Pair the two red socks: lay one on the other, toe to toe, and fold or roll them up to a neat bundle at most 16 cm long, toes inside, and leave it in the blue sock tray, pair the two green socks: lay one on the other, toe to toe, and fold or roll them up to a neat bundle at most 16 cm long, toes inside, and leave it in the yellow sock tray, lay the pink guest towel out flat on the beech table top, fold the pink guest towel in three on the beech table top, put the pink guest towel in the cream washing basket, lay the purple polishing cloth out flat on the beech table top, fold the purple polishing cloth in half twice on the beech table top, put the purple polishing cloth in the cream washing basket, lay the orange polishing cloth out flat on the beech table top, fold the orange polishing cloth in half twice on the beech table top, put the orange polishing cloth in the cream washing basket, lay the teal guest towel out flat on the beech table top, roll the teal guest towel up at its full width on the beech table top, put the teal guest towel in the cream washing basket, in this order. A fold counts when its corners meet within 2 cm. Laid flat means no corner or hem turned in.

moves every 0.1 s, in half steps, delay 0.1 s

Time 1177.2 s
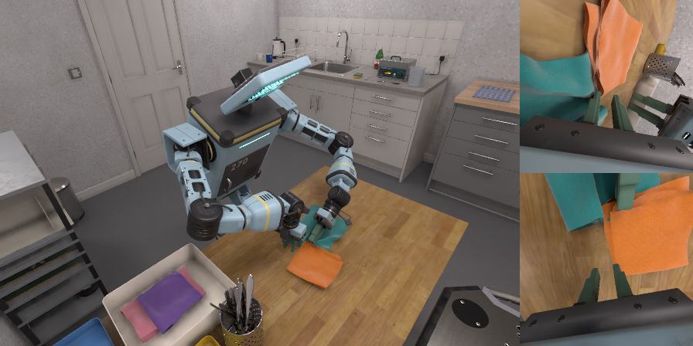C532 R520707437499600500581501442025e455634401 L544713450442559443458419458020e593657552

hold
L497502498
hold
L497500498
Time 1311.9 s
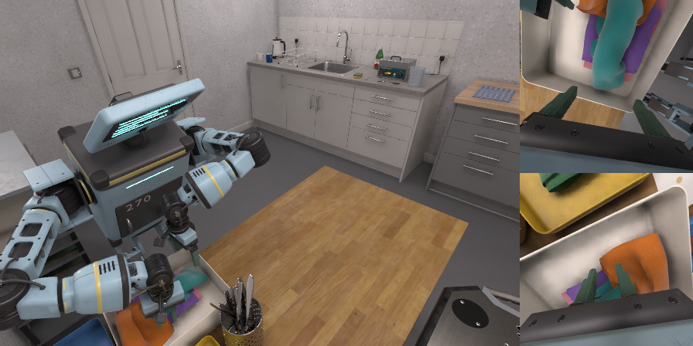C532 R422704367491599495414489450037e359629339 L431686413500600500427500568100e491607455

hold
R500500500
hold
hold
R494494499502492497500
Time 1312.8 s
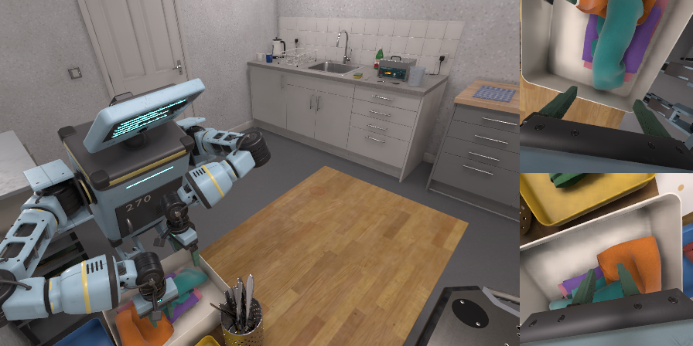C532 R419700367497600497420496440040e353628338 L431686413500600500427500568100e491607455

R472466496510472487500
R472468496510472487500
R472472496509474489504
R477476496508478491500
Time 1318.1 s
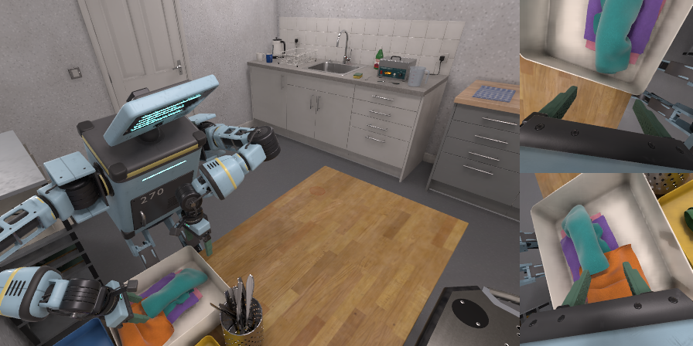C532 R404693371533587537555515417058e312629357 L440686424500600500427500568100e500608466

R494506499503484488500
R494506499503482488500
R494506499504482486504
R491508499503478483500
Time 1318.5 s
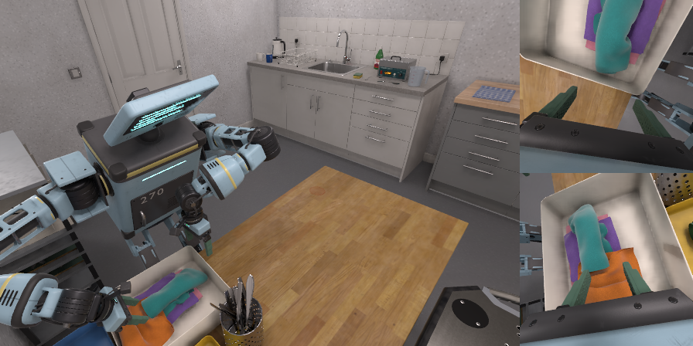C532 R403694370536583542564511424058e310630358 L440686424500600500427500568100e500608466

R489508498503474479500
R489506498504476481500e497498501
R491504499505480484500
R496502500
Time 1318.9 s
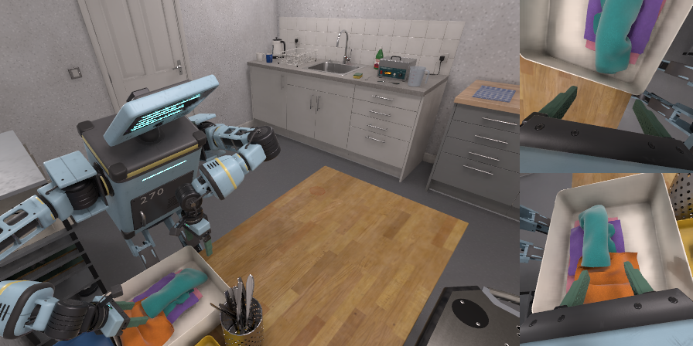C532 R401696370539576552578502438062e309630359 L440686424500600500427500568100e500608466

R497502501501496498503
hold
R500500500500500500497
hold
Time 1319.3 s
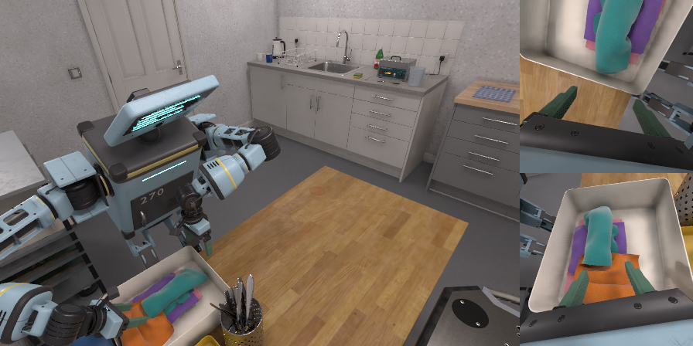C532 R400696370539574555582500442065e309630359 L440686424500600500427500568100e500608466

R500500500500500500497
hold
hold
R495502504502504497500
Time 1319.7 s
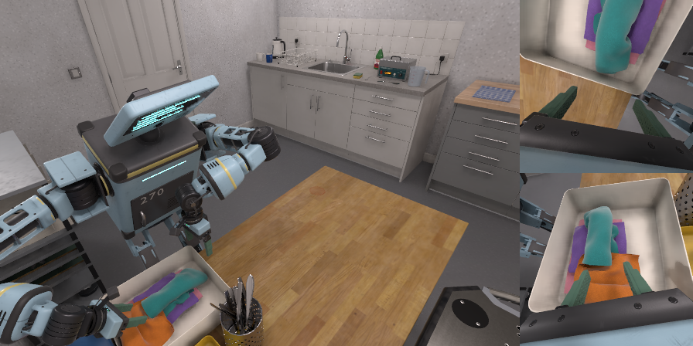C532 R400696370539574555582500442060e309630359 L440686424500600500427500568100e500608466

R490502510505508496500
R484502516508510493500
R485504519509512492500
R484504521509514492500
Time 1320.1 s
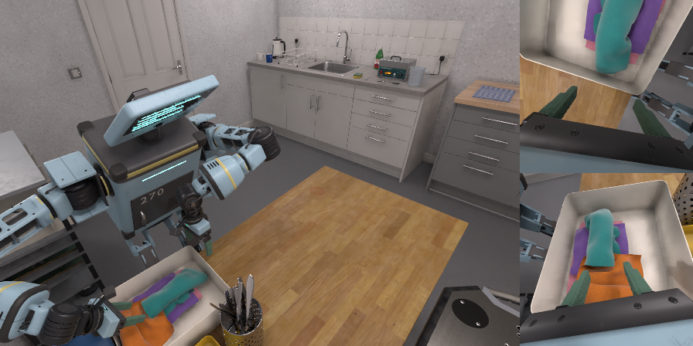C532 R398697372544571555579499439060e306630361 L440686424500600500427500568100e500608466

R484504521509514492500
R484504521510512490500
R485502519509512492500
R487502515508512493500
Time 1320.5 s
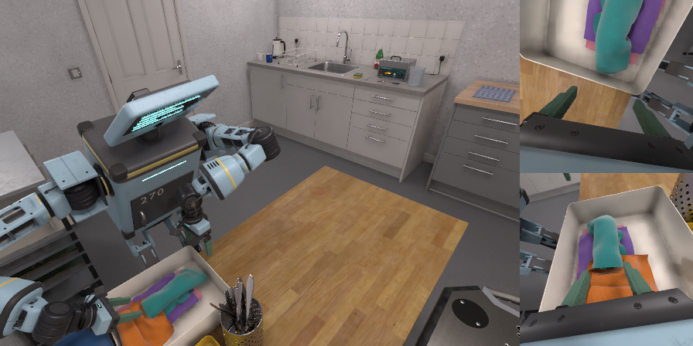C532 R395697376552565555573499432060e299629365 L440686424500600500427500568100e500608466

R489504512507510495500
R494502506
R498500503
R500500500
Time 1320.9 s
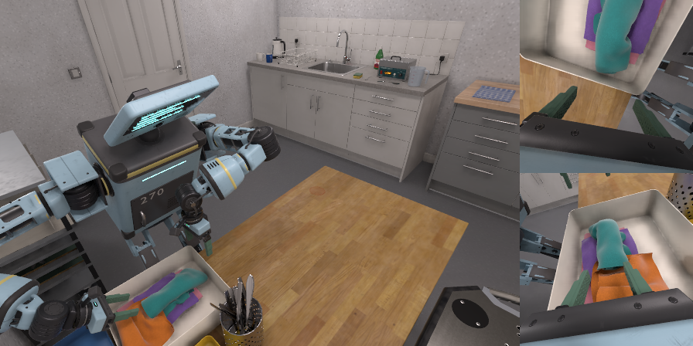C532 R392698379560559555567500426060e296628368 L440686424500600500427500568100e500608466

hold
R500498500500500500507
R501490498499506509500 L506496506498496499500
R502482497499514518510 L513490510498494499500
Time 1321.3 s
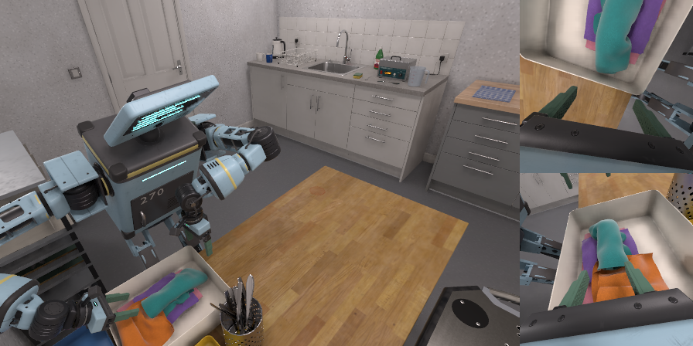C532 R392698379559559554567501426067e296628368 L440686424500600500426500568100e500608466

R503476495499518522500 L517488514498492499500
R502474497498518524507 L518488517497490498505
R502476497498518524500 L520486518497488498500
R501476498500518523507 L521486519497488498500
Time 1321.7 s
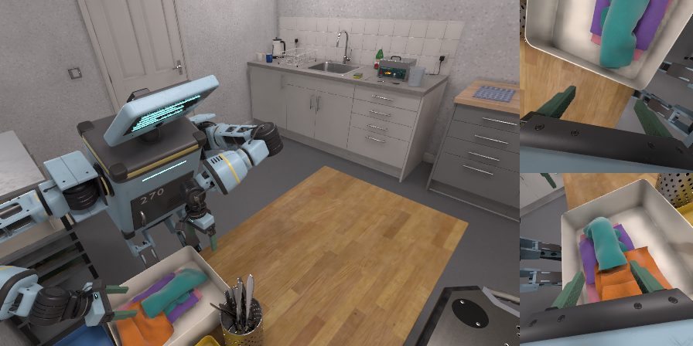C532 R393693378555570546556510418081e294626370 L444683427501600498422502563105e503606469

R501476498500516523500 L525486521497488498500
R501476498499516522500 L528484523495486497500
R504480498497518517500 L530482524494484499500
R505484496497520512504 L531482527494484499500e519478543
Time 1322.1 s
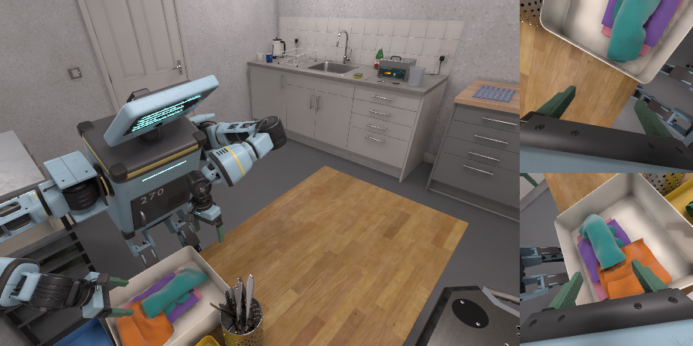C532 R393687377548579539543517411088e294626370 L449680432503600494416506554105e507603476

R503484495497524512500 L531482527497484498500
R504482493496526514500 L530480524497486498500
R503486495497524512500 L523486520497488498500
R503486495497520510503 L519488515497490498500
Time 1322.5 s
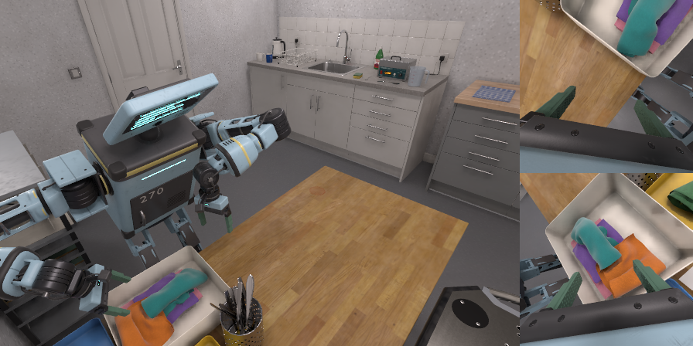C532 R394684376546584528525518405092e294624370 L456676437505599491411508544105e511599485

R501488494497518510500 L515490513497492498500
R502488497497518510500 L516490512498492499504
R504488498498518508500 L516490512498492499500
R502486497498518508504 L514490512498492499500
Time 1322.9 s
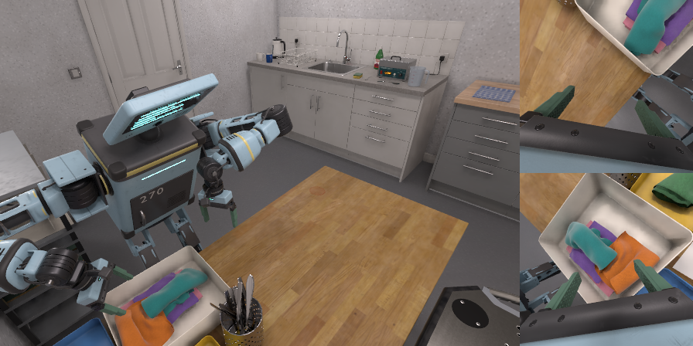C532 R395681376544588520510517402095e294624369 L459673440507599490408510538109e513598491

R503486495497518510500 L514490512497492498497
R501486494497520510500 L514490512497492498500
R503486495497520510500 L515490513498494499500
R502486497497520510504 L514490512498494499500
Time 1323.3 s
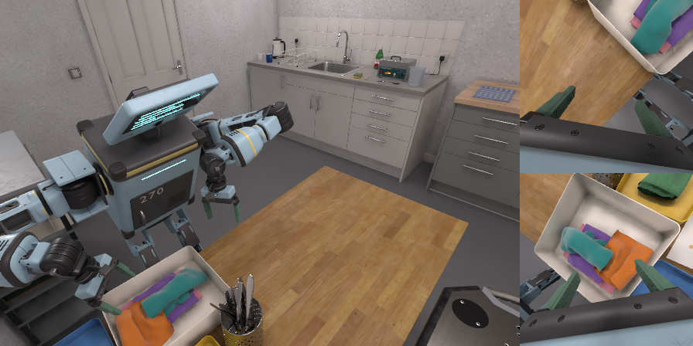C532 R395678374540591512494515401099e296624368 L462671443509599488406512533106e515597496

R501486498497518510500 L514490512498492499500
R501486498497518510500 L514490512498492499500
R501486498497518510500 L514492512498494499500
R501488498497518510503 L513492510498494499500
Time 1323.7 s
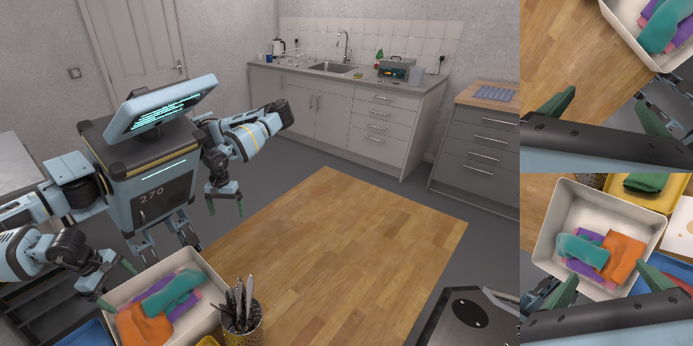C532 R395675374535594504480512403103e299624365 L465669446510599487405513527106e516596501

R502488497498518508500 L513492510498494499500
R500488496498518508500 L513492510498494499503
R500484496496522511500 L515490511497492498500e499490525
R501480494495526513504e537496475 L517488514497490498500
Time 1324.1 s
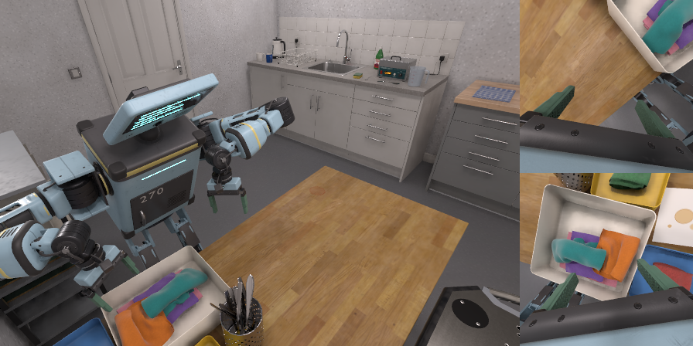C532 R395672373528596498466508406106e303624362 L468667448511598486404514523109e517596506

R502482497495524513500 L517488514498490499500
R502484497497520510500 L515490511498492499500
R501494498499512506500 L509496508
hold
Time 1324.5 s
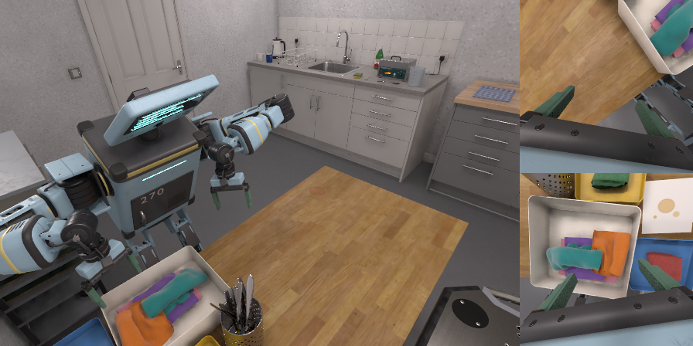C532 R396669373520598491451502413110e310623358 L471665450513598485403515517109e517594511

hold
hold
R500500500
hold
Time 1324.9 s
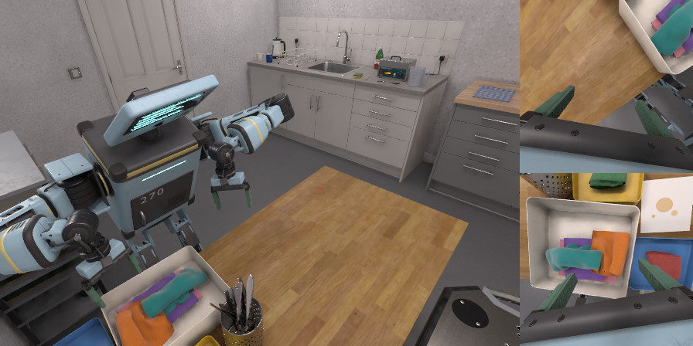C532 R396669372519598490450501414110e311623357 L471665451513598485403516516109e517594512

hold
hold
hold
hold
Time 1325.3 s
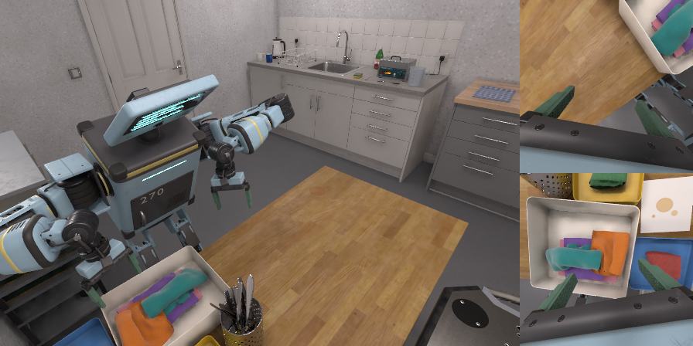C532 R396669372519598490450501414110e311623357 L471665451513598485403516516109e517594512

done
